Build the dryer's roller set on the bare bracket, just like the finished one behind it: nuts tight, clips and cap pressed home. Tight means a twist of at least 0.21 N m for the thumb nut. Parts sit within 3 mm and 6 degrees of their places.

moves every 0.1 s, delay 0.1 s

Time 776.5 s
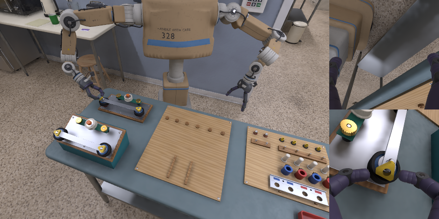C545 R410675446571561464488460409038t500472630i500527631e383581490 L610683447477597491537500407126t500575646i500426647e658608495

hold
hold
R501498501t500507500i500495500
R501498500e500498502
Ri500495500
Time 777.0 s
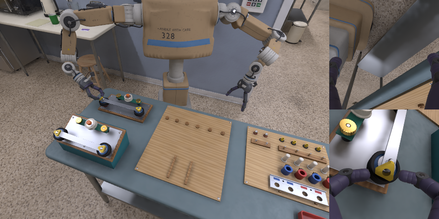C545 R410675445571561464488460409030t500477630i500524631e383580491 L610683447477597491537500407126t500575646i500426647e658608495

R501498501i500495500
Ri500495500
Rt500501500i500495500
Rt500502500i500495500
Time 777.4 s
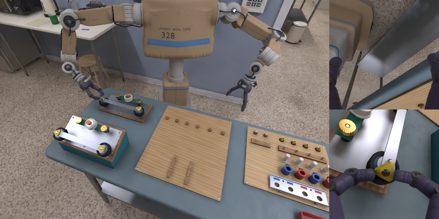C545 R410675445571561464488460409022t500480630i500518631e383580491 L610683447477597491537500407126t500575646i500426647e658608495

Rt500503500i500495500
Rt500499500i500498499
Rt500501499i500496498
Ri500496497
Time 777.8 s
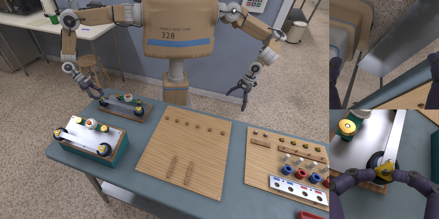C545 R410675445571561464488460409021t500479630i500517631e383580491 L610683447477597491537500407126t500575646i500426647e658608495

Rt500503499i500496498
hold
hold
hold
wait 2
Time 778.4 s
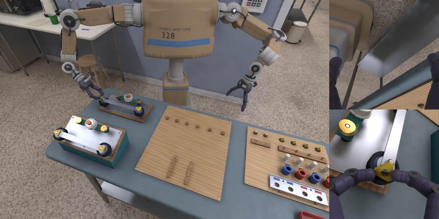C545 R410675445571561464488460409021t500480630i500517631e383580491 L610683447477597491537500407126t500575646i500426647e658608495

hold
R500497501e499498502
hold
R499496502
R499496503e499497504
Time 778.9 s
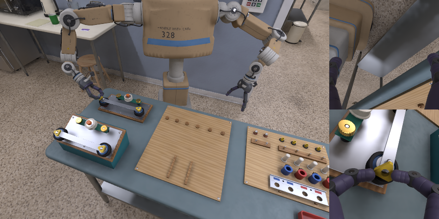C545 R409674446571561464488460409021t500480630i500517631e383580492 L610683447476597491537500407126t500575646i500426647e658608495

R500495502 Le500503499
R500495502e499496503
R499495501 Le501503499
R499494501e499496504
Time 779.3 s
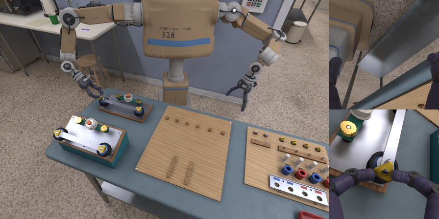C545 R409673446570561464488460409021t500480630i500517631e382578493 L610684448476597491537500407126t500575646i500426647e658608495

R499496502 Le500503499
Re499496504
R500497502e499498504
R501496501 Le500500499
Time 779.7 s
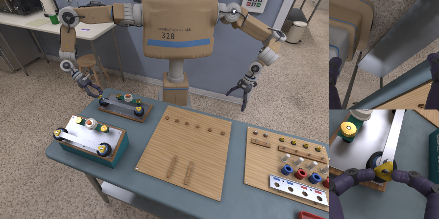C545 R409671446571561464488460409021t500480630i500517631e382577494 L610683447476597490537500407126t500575646i500426647e658608495

Re500499501
Le500502499
hold
hold
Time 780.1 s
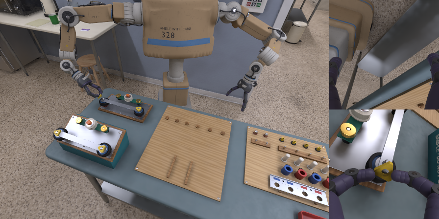C545 R409671446571561464488460409021t500480630i500517631e382578494 L610683447477597491537500407126t500575646i500426647e658608495

hold
R501497501500499502500
R500496500500497503500e501493496
R501495500500495504500
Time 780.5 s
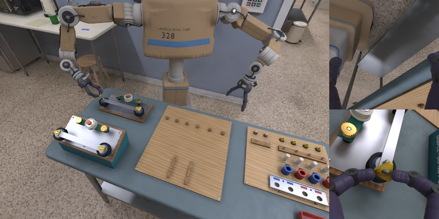C545 R409671446570563466491460409021t500480630i500517631e383576493 L610683447477597491537500407126t500575646i500426647e658608495

R501494501499494505500
R501494500499493507500
R501493499499492507500
R502493499499492507500
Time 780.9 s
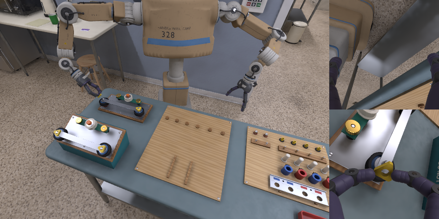C545 R409669445567569473506459409021t500480630i500517631e385570487 L610683447476597491537500407126t500575646i500426647e658608495

R502494500500492507500
R502496501500492507500
R501497500499492507500
R501498500499492507500t500501500i500498500
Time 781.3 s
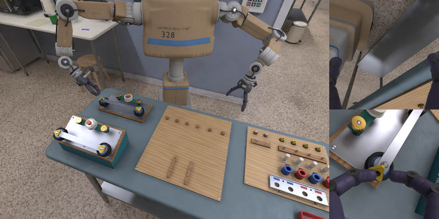C545 R409668445562575479520459411015t500482629i500514629e388564481 L610683447477597491537500407126t500575646i500426647e658608495

R501499501500500500500t500504501i500497502
hold
R500498502t500504501i500496501
Rt500504500i500495500
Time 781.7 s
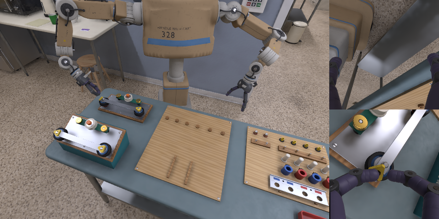C545 R409668445562575479520459411008t500486630i500511631e388564481 L610683448477597491537500407126t500575646i500426647e658607496

Rt500504500i500495500
Rt500504500i500495500
R500499501500501500500t500492500i500511500
R500500502500502499500t500484501i500519500
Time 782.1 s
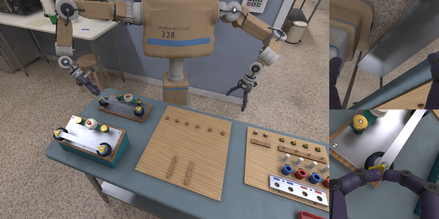C545 R409668445562575479519459411009t500485630i500511631e388564481 L610683447476597491537500407126t500575646i500426647e658608496

R500501502500503498500
R499503502501504497500
R499505502501505496500
R499506502501506495500e492515514
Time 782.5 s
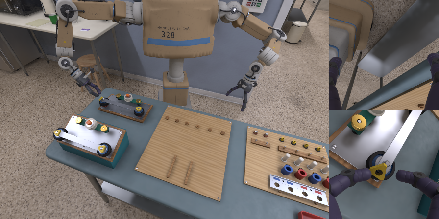C545 R409670446564573476512460409034t500474631i500525631e386568484 L610683447476597491537500407126t500575646i500426647e658607496

R499507502501506495500t500500499
R499506502501506495500
R498505502501505496500e494513514
R499503502501504497500
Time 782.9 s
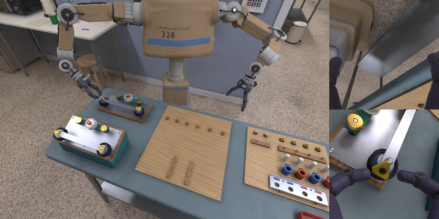C545 R408673446568568472502461408035t500474630i500525631e383574491 L610683447476597491537500407126t500575646i500426647e658607496

R499501502501503498500
R500501502
hold
hold
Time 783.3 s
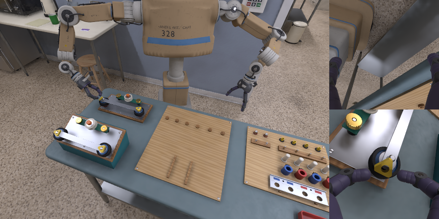C545 R408674446568567471498462408035t500474630i500525631e383576492 L610683447477597491537500407126t500575646i500426647e658607496

hold
hold
R501498501
hold
R501498501
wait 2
R501498501
R502498501500500501500
R502499501501499502500
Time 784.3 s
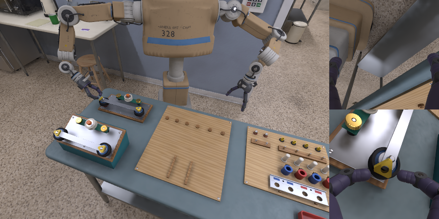C545 R408674446568568471499462407035t500474630i500525631e383575492 L610683447477597491537500407126t500575646i500426647e658607496

R502499501501499503500e501496498
R503499501502499503500
R503500501502498504500
R503500500502497504500e502495494
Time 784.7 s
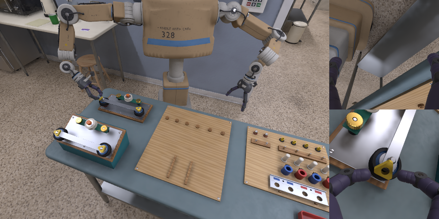C545 R409675446565572475503465407035t500474630i500525631e384573490 L610683447477597490537500407126t500575646i500426647e658608496

R503501501
R503501501
R503501501
R503500500
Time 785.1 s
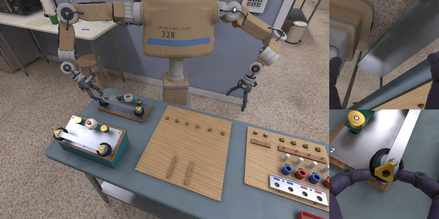C545 R410676446564573476505465406035t500474630i500525631e384573490 L610683447476597491537500407126t500575646i500426647e658607496

R503500500
R502501500
hold
R501499501
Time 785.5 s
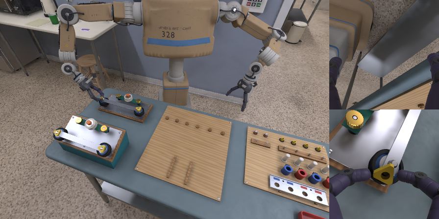C545 R411677445564573476504465406035t500474630i500525631e384574489 L610683447477597491537500407126t500575646i500426647e658607496

hold
R501499501
hold
hold
Rt500505500i500495500
